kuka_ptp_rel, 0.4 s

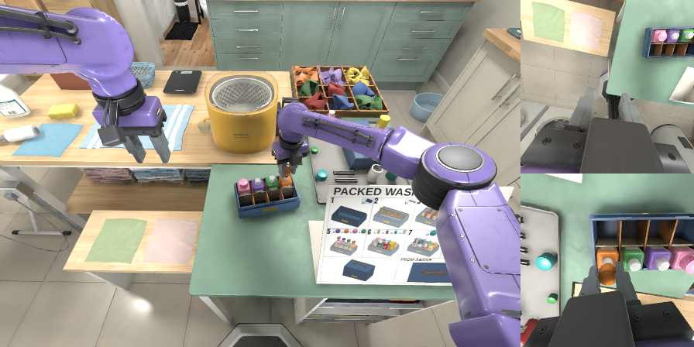R joints 90 18 75 66 -57 -91 -127, 596 -86 116, 0 0 -100, -37 93 0, 26. L joints 170 14 13 110 3 -75 39, 450 219 352, 1 0 -100, 0 -100 0, 41. Torso joints 795. Base. Head 0 52. Camera 125 0 704, 62 0 -79, 0 -100 0

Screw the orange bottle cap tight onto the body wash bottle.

R: PTP_REL {A1 -0.32, A2 -0.12, A3 -0.22, A4 -0.20, A5 -0.31, A6 0.52, A7 -0.25}
R: GRIP(0.3)
